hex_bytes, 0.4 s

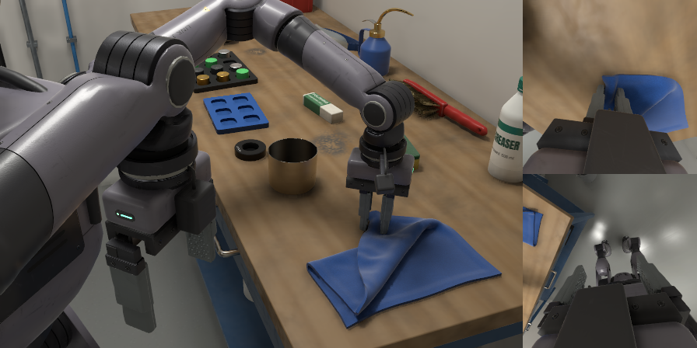R -91 377 412, 0 100 0, -45 0 -90, 94. L 175 569 754, 1 100 1, 95 0 -31, 22. Camera 1464, -1 53 85, 100 2 0

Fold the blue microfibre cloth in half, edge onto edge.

8008008008008008000008058537F68077F87FEEFA
